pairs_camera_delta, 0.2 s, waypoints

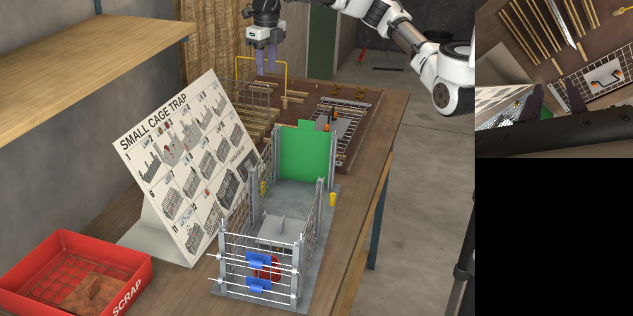R 77 -241 1384, 2 86 51, 66 -39 64, 35. Base. Camera 732, -2 -86 -51

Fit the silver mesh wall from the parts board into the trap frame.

position x=-23 y=-19 z=+38 rotation rx=-0.2 ry=-7.5 rz=-3.8 | base forward=+0 left=-1 turn_left=+0.0
